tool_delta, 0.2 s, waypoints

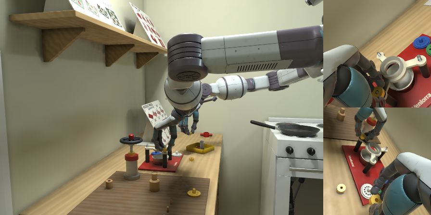R 157 313 1486, 0 100 0, -86 0 -51, 17, tips 21 38 153, 33 77 154, 8 75 154. L 15 343 1250, -1 100 -2, 91 0 -41, 16, tips 22 -39 152, 34 -76 155, 8 -75 154. Base. Camera 457, 0 12 99, 100 1 0

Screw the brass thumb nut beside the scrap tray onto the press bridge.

R500499499500500502486t501512497i500494498m500495498 L499500499500502543486t500490497i498507498m500504498 B500500500
